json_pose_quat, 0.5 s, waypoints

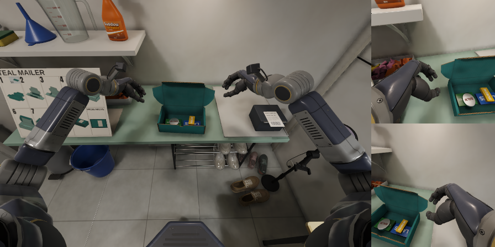R 591 -163 210, 27 54 -80, 96 -13 24, 26, tips 15 26 124, 24 67 125, 7 68 126, -10 40 66, -22 39 60. L 617 191 157, 12 -52 -84, -98 -18 -3, 26, tips 15 -26 124, 24 -68 126, 6 -67 126, -10 -40 66, -21 -39 60. Base. Head 0 49. Camera 111 0 559, 66 0 -75, 0 -100 0
{"right": {"position": [0.591, -0.163, 0.210], "rotation": [0.109, -0.688, -0.651, -0.301], "gripper": 0.026, "thumb": [0.015, 0.026, 0.124], "index": [0.024, 0.067, 0.125], "middle": [0.007, 0.068, 0.126], "ring": [-0.010, 0.040, 0.066], "little": [-0.022, 0.039, 0.060]}, "left": {"position": [0.617, 0.191, 0.157], "rotation": [0.168, 0.735, -0.618, 0.222], "gripper": 0.026, "thumb": [0.015, -0.026, 0.124], "index": [0.024, -0.068, 0.126], "middle": [0.006, -0.067, 0.126], "ring": [-0.010, -0.040, 0.066], "little": [-0.021, -0.039, 0.060]}, "base": [0.000, 0.000, 0.000], "head": [-0.001, 0.851]}

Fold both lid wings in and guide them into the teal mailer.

{"right": {"position": [0.668, -0.145, 0.163], "rotation": [0.213, -0.710, -0.613, -0.273], "thumb": [0.015, 0.027, 0.124], "index": [0.024, 0.067, 0.126], "middle": [0.006, 0.068, 0.126], "little": [-0.021, 0.039, 0.060]}, "left": {"position": [0.659, 0.176, 0.165], "rotation": [0.209, 0.723, -0.599, 0.273], "gripper": 0.027, "middle": [0.006, -0.067, 0.125]}}
